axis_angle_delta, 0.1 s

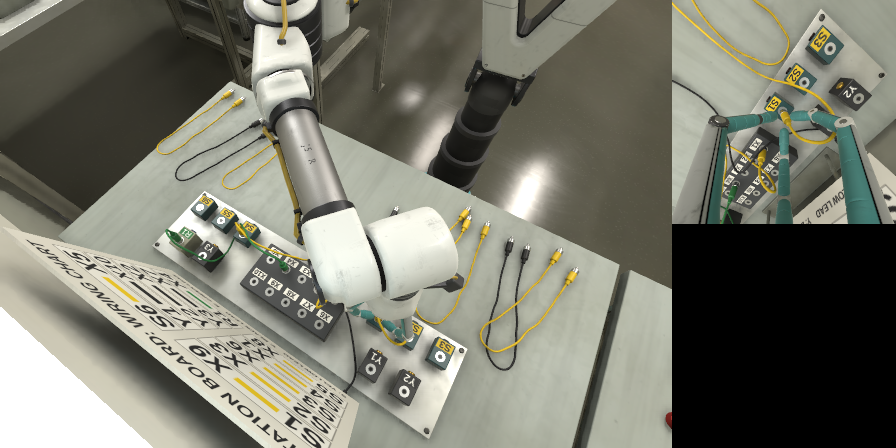R 629 -39 86, 1 0 -100, 100 0 1, 22, tips 0 -18 199, 15 9 200, -14 9 199. Base. Camera 772 -46 688, -40 -22 -89, -45 89 -2

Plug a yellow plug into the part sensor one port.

position: 0.6 0.1 -0.1; gripper: 2.2; index: 0.0 0.0 0.0; middle: 0.0 0.0 0.1
